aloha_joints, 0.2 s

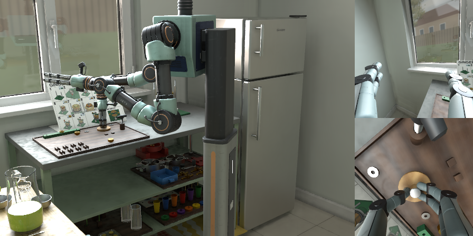R joints 44 -5 39 -4 -83 -116, 624 -182 39, 0 0 -100, -50 87 0, 11, tips 0 -14 145, 12 14 146, -12 14 146. L joints -15 8 132 -4 -23 91, 548 251 373, 100 -2 9, -1 -98 -18, 126, tips 0 75 145, 12 -74 147, -12 -74 147. Torso joints 852. Base. Camera -609 1650 650, 38 -89 -26, -92 -39 -1
[-0.254, 0.143, 2.305, -0.062, -0.394, 1.588, 1.00, 0.000, 0.075, 0.145, 0.012, -0.074, 0.147, -0.012, -0.074, 0.147, 0.766, -0.095, 0.682, -0.067, -1.447, -2.017, 0.08, 0.000, -0.014, 0.145, 0.012, 0.014, 0.146, -0.012, 0.014, 0.146, 0.852, 0.000, 0.000, 0.000]

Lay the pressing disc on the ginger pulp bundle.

[-0.254, 0.143, 2.306, -0.062, -0.394, 1.587, 1.00, 0.000, 0.075, 0.145, 0.012, -0.074, 0.147, -0.012, -0.074, 0.147, 0.763, -0.093, 0.687, -0.067, -1.449, -2.019, 0.00, 0.000, 0.007, 0.135, 0.012, -0.003, 0.139, -0.012, -0.004, 0.139, 0.852, 0.000, 0.000, 0.000]
